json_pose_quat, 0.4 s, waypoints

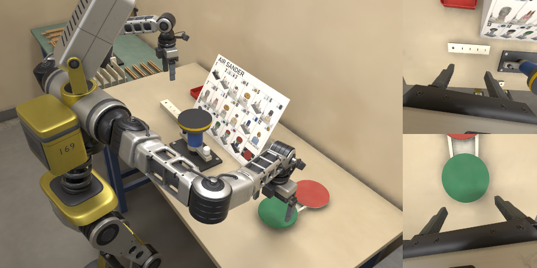R 334 -507 84, 0 0 -100, 1 -100 0, 110. L 486 150 221, 0 0 -100, -34 -94 0, 70. Base. Camera -330 -886 934, 55 57 -62, 72 -69 0
{"right": {"position": [0.334, -0.507, 0.084], "rotation": [0.000, 1.000, 0.003, 0.000], "gripper": 0.110}, "left": {"position": [0.486, 0.150, 0.221], "rotation": [0.000, 0.985, -0.173, -0.001], "gripper": 0.070}, "base": [0.000, 0.000, 0.000]}

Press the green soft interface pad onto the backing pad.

{"right": {"position": [0.339, -0.506, 0.023], "rotation": [0.000, 1.000, -0.004, -0.001]}}
